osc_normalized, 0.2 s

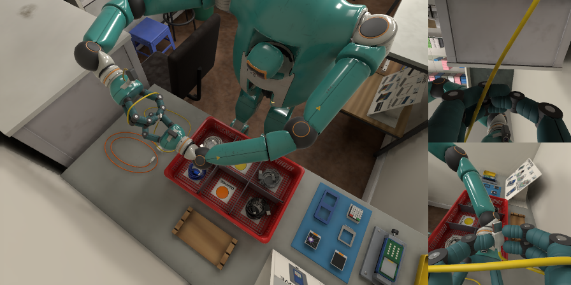R 523 -142 1107, 5 88 -48, 96 10 28, 10, tips 0 -15 128, 12 11 131, -12 11 131. L 509 -242 1009, 0 -99 14, 100 0 0, 0, tips 0 -1 125, 12 4 128, -12 4 128. Base. Camera 707 174 1620, -37 -26 -89, -56 83 -1

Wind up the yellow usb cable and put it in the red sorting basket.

[-0.047, 0.001, -0.002, 0.009, 0.042, 0.032, 1.00, 0.000, 0.000, 0.000, 0.000, 0.000, 0.000, 0.000, 0.000, 0.000, 0.000, 0.000, 0.000, 0.000, 0.000, 0.000, 0.99, 0.000, 0.000, 0.000, 0.000, 0.000, 0.000, 0.000, 0.000, 0.000, 0.000, 0.000, 0.000]
